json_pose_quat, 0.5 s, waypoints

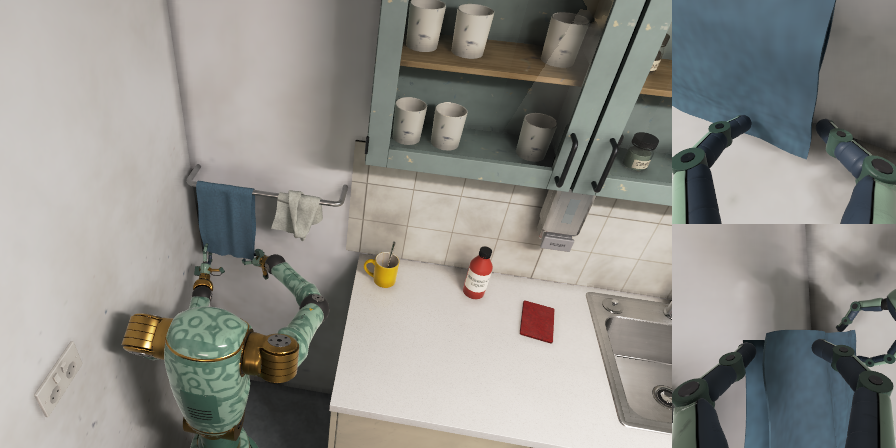R 581 71 10, 56 68 -47, -77 64 0, 34, tips 0 -22 96, 0 22 97. L 590 223 14, 88 14 45, 45 -1 -89, 39, tips 0 25 96, 0 -25 97. Camera -732 -383 1307, 77 9 -64, 16 -99 5
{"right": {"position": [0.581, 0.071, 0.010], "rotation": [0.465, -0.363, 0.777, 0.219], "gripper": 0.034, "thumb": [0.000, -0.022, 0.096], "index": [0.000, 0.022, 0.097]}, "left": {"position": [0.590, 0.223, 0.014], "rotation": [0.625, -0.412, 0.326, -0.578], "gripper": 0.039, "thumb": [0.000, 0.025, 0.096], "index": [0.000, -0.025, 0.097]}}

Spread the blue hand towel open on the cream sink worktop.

{"right": {"position": [0.581, 0.071, 0.011], "rotation": [0.465, -0.359, 0.780, 0.216], "gripper": 0.015, "thumb": [0.000, -0.013, 0.096], "index": [0.000, 0.012, 0.097]}, "left": {"gripper": 0.021, "thumb": [0.000, 0.015, 0.096], "index": [0.000, -0.016, 0.097]}}
